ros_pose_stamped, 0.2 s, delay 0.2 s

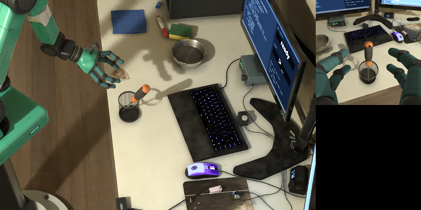R 250 442 976, 75 43 -50, 51 -86 3, 76, tips 19 -46 146, 18 46 147, -18 46 147, -18 -46 147. Camera 1104 -513 2404, -36 51 -78, 80 60 3
pose: {position: {x: 0.2498, y: 0.4425, z: 0.9763}, orientation: {x: -0.831, y: -0.239, z: -0.488, w: 0.120}}
gripper: {position: 0.0762}
thumb: {thumb_x: 0.0186, thumb_y: -0.0459, thumb_z: 0.1463}
index: {index_x: 0.0184, index_y: 0.0463, index_z: 0.1466}
middle: {middle_x: -0.0184, middle_y: 0.0460, middle_z: 0.1465}
ring: {ring_x: -0.0184, ring_y: -0.0460, ring_z: 0.1465}

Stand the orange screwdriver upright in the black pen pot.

finished: true
